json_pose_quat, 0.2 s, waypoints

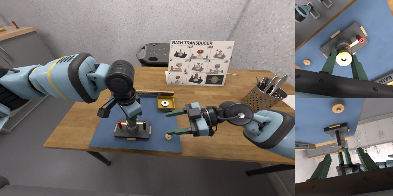R 421 -71 126, 0 91 -42, -100 0 0, 66. L 441 88 113, 0 0 -100, 76 65 0, 36. Base. Camera 221 5 474, 69 4 -72, 6 -100 0
{"right": {"position": [0.421, -0.071, 0.126], "rotation": [0.380, -0.595, 0.598, 0.379], "gripper": 0.066}, "left": {"position": [0.441, 0.088, 0.113], "rotation": [0.001, 0.416, 0.909, 0.001], "gripper": 0.036}, "base": [0.000, 0.000, 0.000]}

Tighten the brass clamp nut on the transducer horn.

{"right": {"rotation": [0.381, -0.595, 0.597, 0.380]}, "left": {"rotation": [0.001, 0.414, 0.910, 0.001], "gripper": 0.030}}
